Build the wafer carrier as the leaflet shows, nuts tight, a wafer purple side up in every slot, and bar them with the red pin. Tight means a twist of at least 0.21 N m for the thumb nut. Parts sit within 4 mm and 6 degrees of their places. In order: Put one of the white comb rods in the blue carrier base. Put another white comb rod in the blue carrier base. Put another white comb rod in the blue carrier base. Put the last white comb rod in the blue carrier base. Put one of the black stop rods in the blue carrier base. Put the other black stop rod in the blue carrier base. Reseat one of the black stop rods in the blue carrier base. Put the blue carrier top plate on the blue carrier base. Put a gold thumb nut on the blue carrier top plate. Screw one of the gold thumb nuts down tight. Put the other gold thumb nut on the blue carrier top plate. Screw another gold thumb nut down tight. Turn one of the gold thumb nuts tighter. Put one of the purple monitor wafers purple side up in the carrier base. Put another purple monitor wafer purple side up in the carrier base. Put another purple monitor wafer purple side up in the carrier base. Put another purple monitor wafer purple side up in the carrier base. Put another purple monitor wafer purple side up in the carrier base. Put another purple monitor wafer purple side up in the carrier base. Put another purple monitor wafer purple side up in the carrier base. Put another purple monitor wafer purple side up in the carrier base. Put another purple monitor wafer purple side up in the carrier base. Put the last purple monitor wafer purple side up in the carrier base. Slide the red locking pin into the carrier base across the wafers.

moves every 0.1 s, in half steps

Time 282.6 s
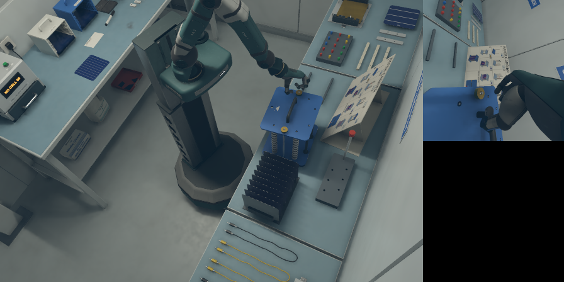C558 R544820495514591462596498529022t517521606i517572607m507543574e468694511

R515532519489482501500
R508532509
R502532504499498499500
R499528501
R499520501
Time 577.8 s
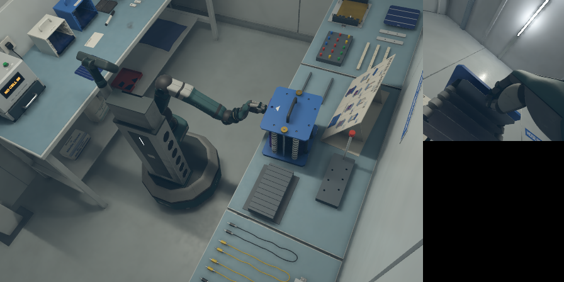C558 R508840488592497461497400501000t515542624i524552625m506553625e385832536

R510500498503498500500
R514500496
R514498499500498497500
R513500498497500492500
R511502496493500486500
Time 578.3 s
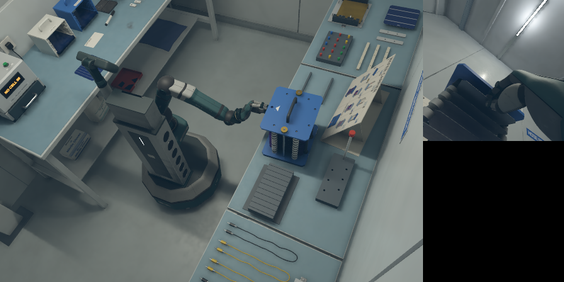C558 R510840488592494462494400501000t515542624i524552625m506553624e389833535

R508504497493500483500i497488495m499491496
R507504498495500485500
R506502500495500488500
R504502498495500490500
R503502500498500493500
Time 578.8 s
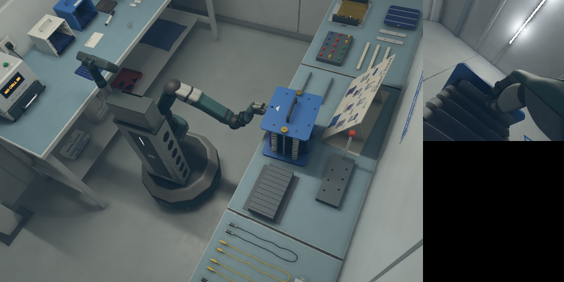C558 R512840487591482463483402506000t515543624i525552625m506553625e395837532

hold
hold
R501500501497500497500t502515494i497491496m499493496
R501502501495502493500t501505498i499497499m500498499
R500502500495502493500t500499500i500501500m500501500
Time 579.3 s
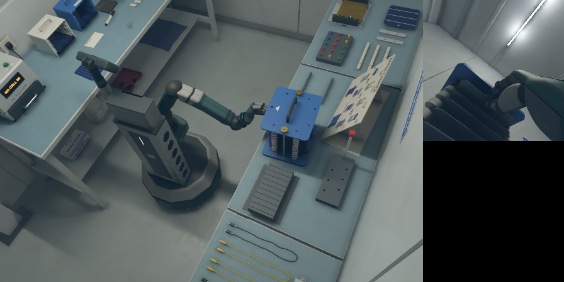C558 R512840487590479463480402507000t515542624i525552625m506553625e397838531

R500502500497502492500t500497500i500503500m500503500
R500502500495502490500t500495500i500505500m500505500
R500502500495502490500t500494500i500506500m500506500
R495500503495500493500i499504500m500503500
R486500507498500496500
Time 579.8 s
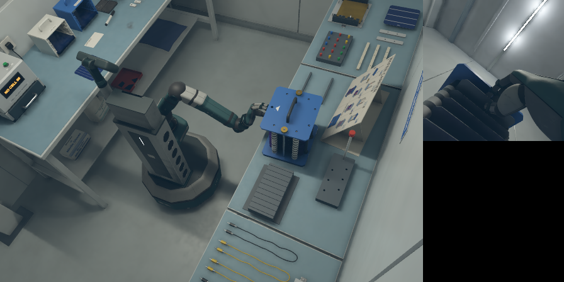C558 R512840487588470463473405512009t515535624i525559625m506560625e400840530

R479502508505500510500i499500500
R479504508509500524500
R483504504513500530500
R494508498513500530500
R505506494508500521500
